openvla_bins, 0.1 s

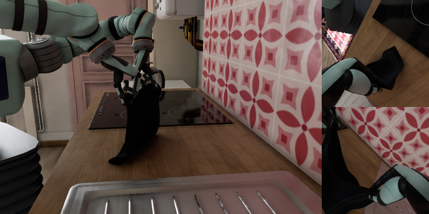R -80 -14 648, -1 96 27, 100 1 -1, 0, tips 8 34 104, 14 42 104, 5 38 52. L -21 -57 816, 63 77 3, 77 -63 11, 0, tips 8 -35 104, 15 -40 105, 5 -38 53. Camera 323, 0 -96 -27

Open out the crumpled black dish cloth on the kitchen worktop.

117 116 128 129 129 134 0 128 128 128 128 128 128 128 128 128 117 116 129 128 128 128 0 128 128 128 128 128 128 128 128 128
